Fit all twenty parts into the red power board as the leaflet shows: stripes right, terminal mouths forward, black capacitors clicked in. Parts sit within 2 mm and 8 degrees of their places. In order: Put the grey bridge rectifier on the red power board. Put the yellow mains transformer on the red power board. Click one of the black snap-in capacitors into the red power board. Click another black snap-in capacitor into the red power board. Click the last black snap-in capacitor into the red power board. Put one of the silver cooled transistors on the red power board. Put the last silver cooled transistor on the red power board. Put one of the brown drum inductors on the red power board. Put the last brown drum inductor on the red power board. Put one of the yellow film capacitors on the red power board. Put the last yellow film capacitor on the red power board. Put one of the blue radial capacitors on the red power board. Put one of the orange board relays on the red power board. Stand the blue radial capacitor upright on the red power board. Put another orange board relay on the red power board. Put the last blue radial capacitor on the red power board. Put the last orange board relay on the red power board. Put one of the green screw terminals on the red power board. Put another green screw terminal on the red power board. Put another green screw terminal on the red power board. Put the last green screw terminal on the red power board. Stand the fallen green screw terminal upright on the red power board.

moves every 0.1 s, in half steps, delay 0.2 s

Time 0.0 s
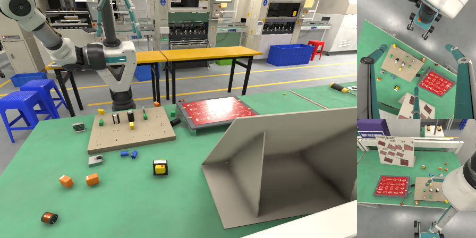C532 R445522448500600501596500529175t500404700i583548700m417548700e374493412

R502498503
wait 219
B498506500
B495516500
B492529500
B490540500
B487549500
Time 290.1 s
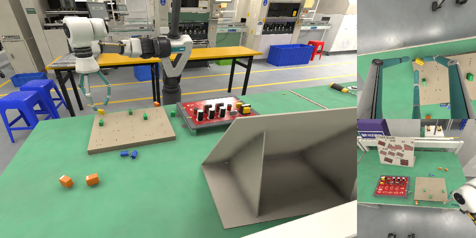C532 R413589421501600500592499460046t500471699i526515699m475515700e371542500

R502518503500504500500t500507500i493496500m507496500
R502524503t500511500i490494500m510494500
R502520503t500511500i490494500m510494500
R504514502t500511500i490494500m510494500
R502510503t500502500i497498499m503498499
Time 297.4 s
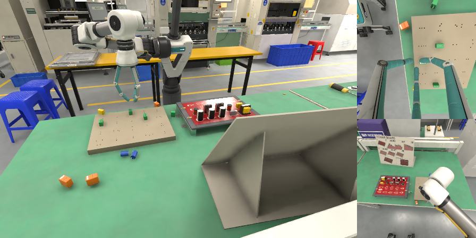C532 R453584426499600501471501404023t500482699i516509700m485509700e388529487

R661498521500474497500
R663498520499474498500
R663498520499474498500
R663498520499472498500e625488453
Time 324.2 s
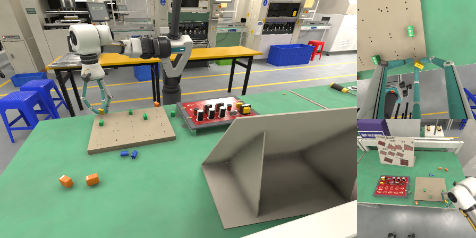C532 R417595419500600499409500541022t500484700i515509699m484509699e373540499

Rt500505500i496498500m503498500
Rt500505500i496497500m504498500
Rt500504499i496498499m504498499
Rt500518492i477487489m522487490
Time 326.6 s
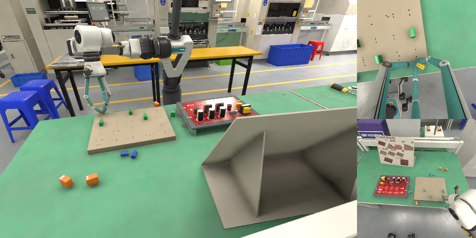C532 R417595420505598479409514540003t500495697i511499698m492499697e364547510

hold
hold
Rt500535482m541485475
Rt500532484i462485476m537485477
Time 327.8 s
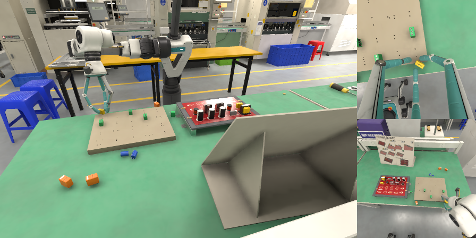C532 R417595420507597475409516539033t500477699i523506699m480509699e363549513

R505464494534462512500e548446430
R502468496533432515500e551450431
R500478497526408516500e541464445
R497488500517392513500e532478462
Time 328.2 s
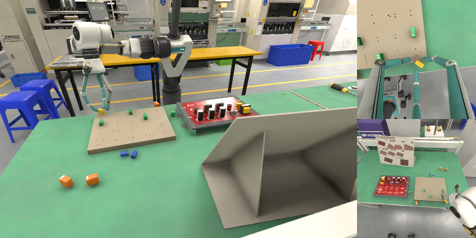C532 R417592420504599486407509535035t500476699i521512699m479512699e367544506

R496492501509380509500e517490480
R495494504502372503500e506498491
R495496504501364502500
R494496505500360500500
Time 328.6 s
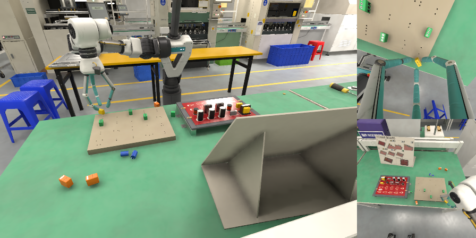C532 R417590420500600499402500481035t500476699i521512699m479512699e373539499

R494496505500356500500
R494496505500354500500e499506498
R494498505500354500500e500502500
R494498505500356500500e500502500
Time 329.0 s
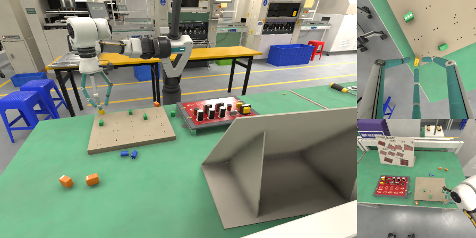C532 R416589420500600500443500418035t500476699i521512699m479512699e373540499

R494498505500360500500e500504500
R495498504500366500500e500506497
R495496504500372500500
R495496504500380500500
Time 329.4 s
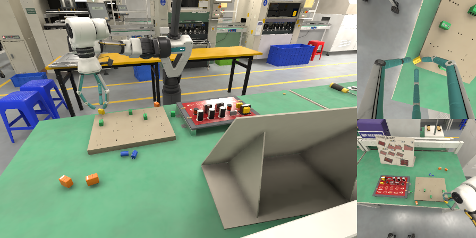C532 R414589421501600500519500402035t500476699i521512699m479512699e372540500

R495496504500388500500
R497500502500408500500
R500512503500440500500
R501522502
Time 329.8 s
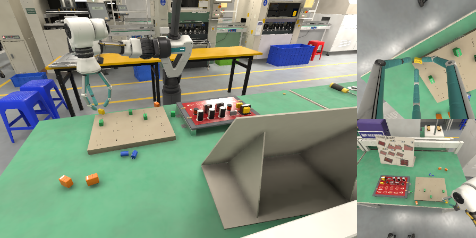C532 R414589421501600500577500436035t500476699i521512699m479512699e372541500

R502526503e497504502
R501524502
R501516502498500501500
R501510504
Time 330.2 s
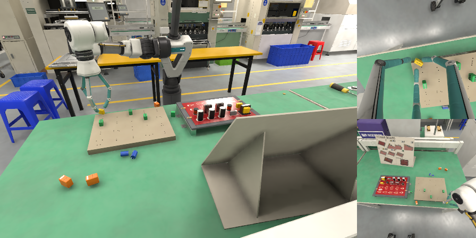C532 R413593421501600501591500458035t500476699i521512699m479512699e371543500

hold
hold
hold
Rt500502500i499499500m501499500
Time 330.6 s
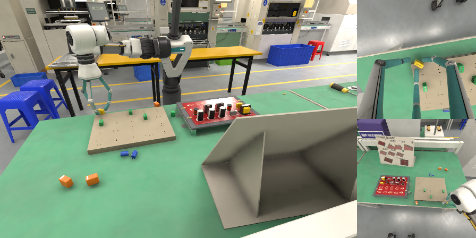C532 R413595421500600500591500458035t500476699i521512699m479512699e371543501

R501496504500502500500t500507500i494496500m506497500
R500496507t500512500i490494500m510494500
R500496507500502500500t500507500i494497500m506497500
Rt500511496i487492495m514492495
R501496504500502500500t500502500i498499500m502499500
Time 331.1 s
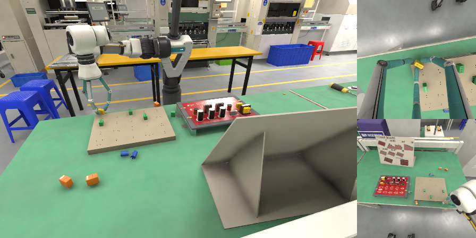C532 R413595421500600500590500457022t500483700i515509700m484509700e371543501

R502496503500506500500t500506498i492495497m509495497
R502496506500512500500t500518493i474486488m527486488
R504496505500524500500t500522490i470483484m531483484
R505496506500532500500t500519492i471485486m530484485
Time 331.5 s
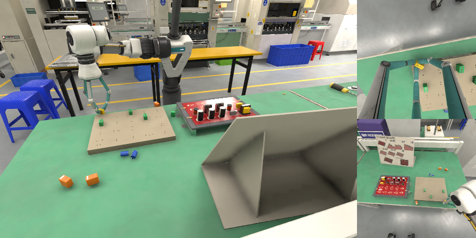C532 R413595421500600500590500456011t500490698i511506699m488506699e370543501

R507494510500540500500t500520491i470485484m532483483
R510494510500546500500t500522490i467487483m535483481
R513494511500548500500t500522490i466491483m538484480
R517494513500548500500t500521491i468497486m539485479
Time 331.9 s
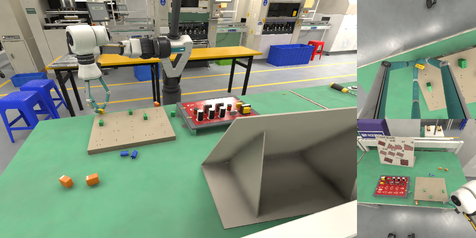C532 R413595422500600500582500443004t500495696i508498697m489502698e370544502

R519492509500548500500t500518493i472492487m529490486
R519494506500548500500t500515494i474493489m526492488
R520494503499548498500t500495503i496506501m505504501
R517496503497548500500t500503500i486500497m511500497e502494496
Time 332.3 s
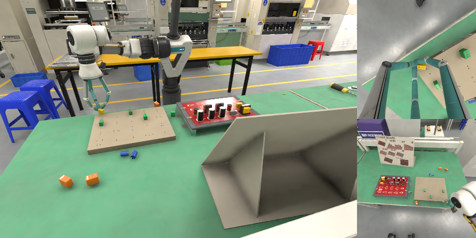C532 R413595423500600500564500423000t500498695i506496696m493497696e370544502

R517496503499544498500t500506498i482498494m516498494
R514496505500540500500t500492503i502507502m496509503
R512496503500530500500m495510503
R500498503500492500500m495511504
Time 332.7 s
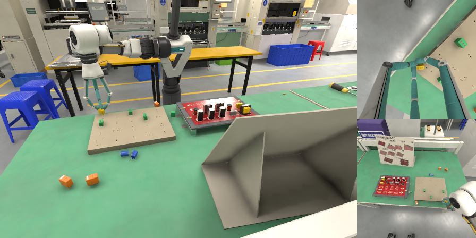C532 R415595424500600500541500409000t500498696i508496697m493495697e370543502

R496498501i500505500m499511502
Ri500502500m501511502
Rm504510500
Rm506510500
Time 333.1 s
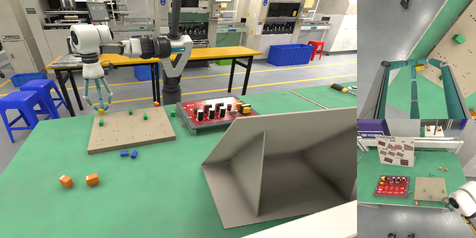C532 R415595424500600500536500407011t500489699i510504699m485500700e370543502

Rm508510499
Rm509510499
Rm510510499
R507496500m510510499
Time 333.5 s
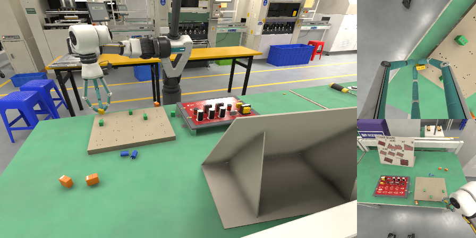C532 R414595424500600500539500408012t500489699i510505699m485504700e370544502

Rm511510499
Rm512510498
Rm512510498
Rm513510498
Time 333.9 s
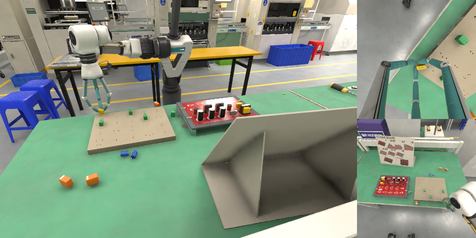C532 R414595424500600501539500408011t500489699i510505699m486505700e370544502

Rm513510498
Rm514510497
Rm514510497
Rm515511497
